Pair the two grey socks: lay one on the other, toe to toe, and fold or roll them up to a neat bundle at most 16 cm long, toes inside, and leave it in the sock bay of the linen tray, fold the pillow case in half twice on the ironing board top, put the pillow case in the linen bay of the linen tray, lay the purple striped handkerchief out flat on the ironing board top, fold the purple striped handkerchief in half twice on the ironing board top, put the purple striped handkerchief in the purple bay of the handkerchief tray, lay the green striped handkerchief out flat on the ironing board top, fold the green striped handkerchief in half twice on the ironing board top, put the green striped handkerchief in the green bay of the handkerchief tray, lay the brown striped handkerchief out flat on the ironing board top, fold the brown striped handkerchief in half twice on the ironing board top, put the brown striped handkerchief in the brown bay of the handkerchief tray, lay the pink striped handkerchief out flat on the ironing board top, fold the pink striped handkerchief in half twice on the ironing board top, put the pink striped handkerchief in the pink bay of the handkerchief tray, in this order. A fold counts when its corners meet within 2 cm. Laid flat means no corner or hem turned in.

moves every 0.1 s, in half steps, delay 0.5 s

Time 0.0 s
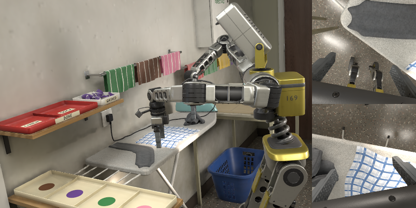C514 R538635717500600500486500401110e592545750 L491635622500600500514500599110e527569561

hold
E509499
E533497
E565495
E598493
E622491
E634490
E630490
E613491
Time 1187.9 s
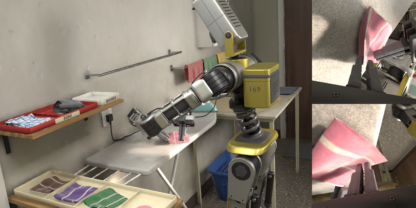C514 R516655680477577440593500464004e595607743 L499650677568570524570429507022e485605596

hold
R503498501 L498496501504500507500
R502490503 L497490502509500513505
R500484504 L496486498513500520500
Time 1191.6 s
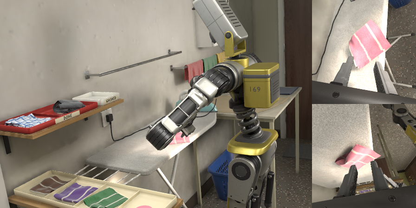C514 R530636708469580448586500449028e617591752 L515640666480558579551575458041e494606557

R509496518500506500500 L513518499510512527500
R509496518502504499500 L513520501512512526500e516512495
R510496520502504499500 L513528508512512526500
R511496521502506499504 L515536516509512525503
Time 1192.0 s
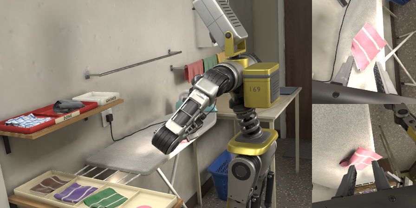C514 R532635711468581451584500446032e620589752 L519642664477546586529587461045e499609552

R512498518 L520542520509510521500
R509498518500502500500 L521542522507508515496
R506498513500502500500 L515532519505506511500
R505498508502502499500 L509522513503504508500
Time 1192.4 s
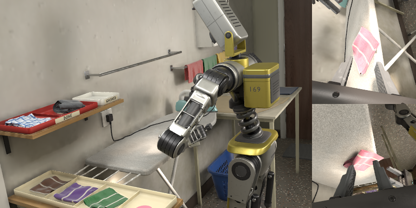C514 R534634715466581453582500442036e624587752 L521647664478534591506594467045e503612551

L504512507
hold
hold
hold
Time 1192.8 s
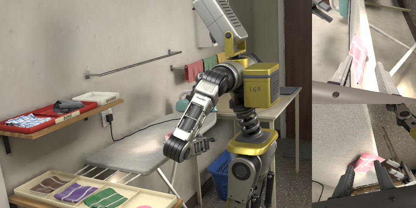C514 R536634719465582454580500440040e627585752 L526656669481525595491596472044e508619555

hold
R503502498496502505500 L499500503
R508504495493506507500 L500502504
R514506489489510509500 L500502507
R515508483487510513500 L498500508
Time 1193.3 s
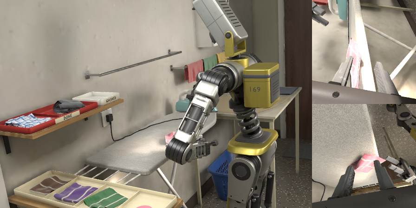C514 R537634720466582455580500439040e627585752 L527658670481524595488596473044e508620556

R516512480486510516500 L497500509
R516514480485510517500 L497502509
R516514480485510514500 L498502511
R514514481485512514500 L499500513
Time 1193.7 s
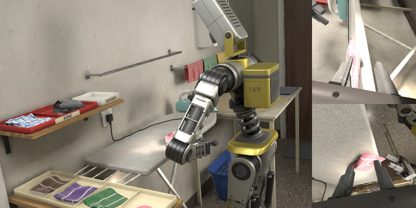C514 R538634719460578452577501436040e632583751 L527658671481524595488596473044e509621557

R514516481485512514500 L500500512
R515518483485510514500 L500500512
R514520481486510516500 L498500511
R511522481486512516500 L498498511
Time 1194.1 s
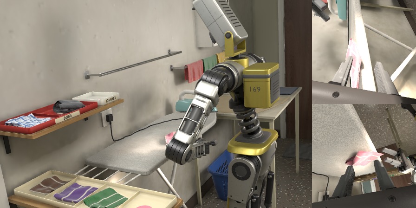C514 R542637714447567448572502430040e639579749 L526658673481524595488596473044e508622559

R511524481485510514500 L499498510
R510524482487510513500 L498498511
R506520484490508511500 L497498509
R505514490494504509500
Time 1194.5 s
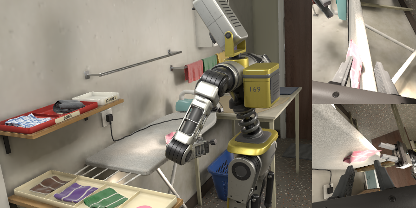C514 R545641710435554446565502424040e643578747 L526658676481524595488596473044e508623561

R504506495498502504500
R501502497 L500500500
hold
hold
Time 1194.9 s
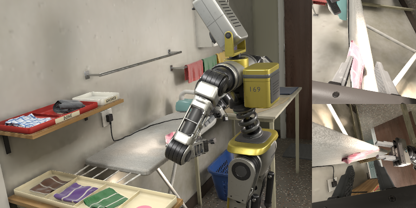C514 R547646706427543447559500419040e645581746 L525658678481524595488596473044e508623563

L500498500501500502494
L502494499
L502490496
L502490496498500501492
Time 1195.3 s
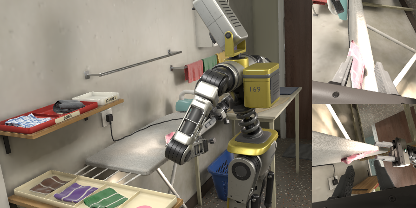C514 R547647706425541447558500418040e646583745 L525658678481524595488596473044e508623563

L502490499
L499492498500500500492
L497496499
L496498500500500500492
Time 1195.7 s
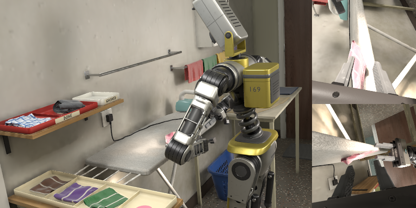C514 R547647706425541447558500418040e646583745 L526657678481524595487596474038e508623562

L494502502
hold
L497502499
hold
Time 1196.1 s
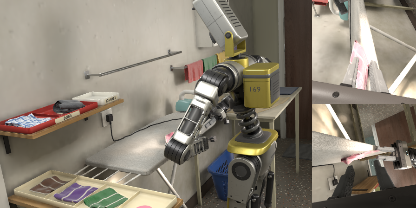C514 R547647706425541447558500418040e646583745 L525655677481524595487595473022e507622562

hold
hold
L502504499499500498507
L504508495501500497500
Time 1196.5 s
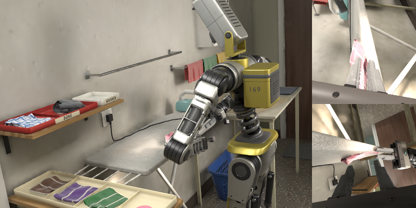C514 R547647706425541447558500418040e646583745 L524655678481524595487595473014e507622562

L505508490
L506508484e502496492
L507506481
L504504481500500500496
L504506481
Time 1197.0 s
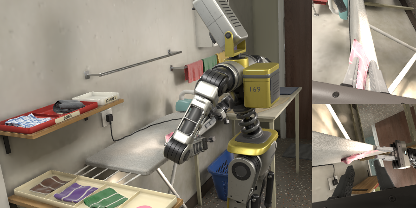C514 R547647706425541447558500418040e646583745 L525656677481524595488596473021e507622561

L504508483
L502514489
L502520496500500500497
L503520501500500500507
